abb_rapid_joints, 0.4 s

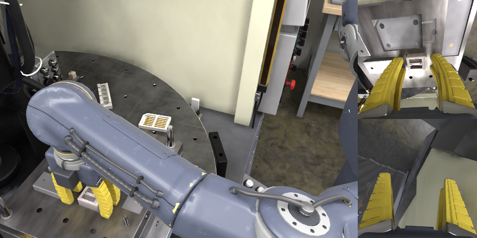R joints -4 136 -6 80 -78 108 134, 429 -639 344, 0 0 -100, 0 100 0, 110. L joints 109 31 -102 66 -112 115 -112, 719 266 177, 1 -2 -100, -95 31 -2, 63. Camera 533 632 750, 3 -73 -69, -100 -4 0
T_ROB_R: MoveAbsJ [-4.2,135.7,-5.9,79.9,-77.8,108.0,134.2], vmax, fine, tool0;
T_ROB_R: g_MoveTo 110.1;
T_ROB_L: MoveAbsJ [109.1,30.8,-101.7,66.4,-112.2,115.1,-111.6], vmax, fine, tool0;
T_ROB_L: g_MoveTo 62.8;

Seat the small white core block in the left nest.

T_ROB_L: MoveAbsJ [109.7,30.7,-101.9,66.1,-112.1,115.6,-112.0], vmax, fine, tool0;
T_ROB_L: g_MoveTo 62.3;
